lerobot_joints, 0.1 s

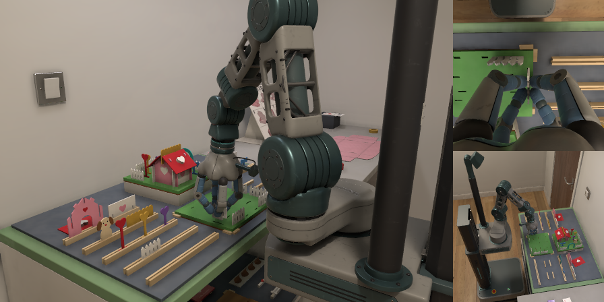R joints -76 105 7 134 -4 34 -71, 371 34 62, 11 0 -99, 71 70 8, 11, tips 0 -14 156, 15 0 155, 0 15 155, -15 0 155. Torso joints 594. Base. Camera -152 761 470, 54 -80 -27, -83 -56 0
{"j1.pos": -76.1, "j2.pos": 104.9, "j3.pos": 6.8, "j4.pos": 134.1, "j5.pos": -3.8, "j6.pos": 33.8, "j7.pos": -70.7, "grip.pos": 7, "thumb_x.pos": 0.0, "thumb_y.pos": -14.5, "thumb_z.pos": 156.0, "index_x.pos": 15.1, "index_y.pos": 0.0, "index_z.pos": 155.4, "middle_x.pos": 0.0, "middle_y.pos": 15.3, "middle_z.pos": 155.4, "ring_x.pos": -14.5, "ring_y.pos": 0.0, "ring_z.pos": 155.4, "t1.pos": 593.7, "forward.pos": 0.0, "left.pos": 0.0, "turn_left.pos": 0.0}

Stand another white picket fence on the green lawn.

{"j1.pos": -75.8, "j2.pos": 104.7, "j3.pos": 5.4, "j4.pos": 133.4, "j5.pos": -4.0, "j6.pos": 36.0, "j7.pos": -70.5, "grip.pos": 6, "thumb_x.pos": 0.0, "thumb_y.pos": -14.4, "thumb_z.pos": 155.9, "index_x.pos": 14.7, "index_y.pos": 0.0, "index_z.pos": 156.0, "middle_x.pos": 0.0, "middle_y.pos": 15.2, "middle_z.pos": 155.2, "ring_x.pos": -14.4, "ring_y.pos": 0.0, "ring_z.pos": 155.2, "t1.pos": 593.6, "forward.pos": 0.0, "left.pos": 0.0, "turn_left.pos": 0.0}
